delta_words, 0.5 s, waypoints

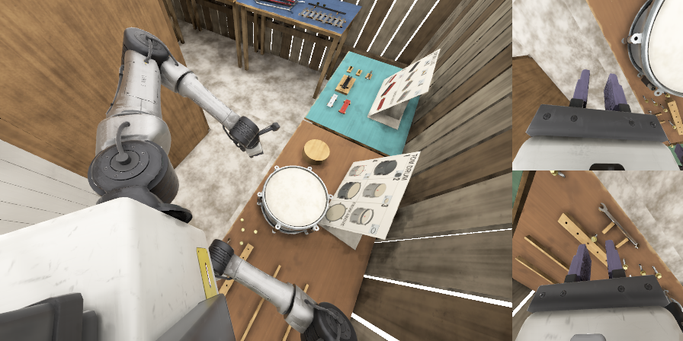R -143 719 -40, -19 96 -19, -38 11 92, 27. L 4 606 391, 24 94 24, 26 17 -95, 27. Base. Head 70 64. Camera 868, 0 90 44, 100 0 0

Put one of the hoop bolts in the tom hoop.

R right 1 L right 1 B482487589
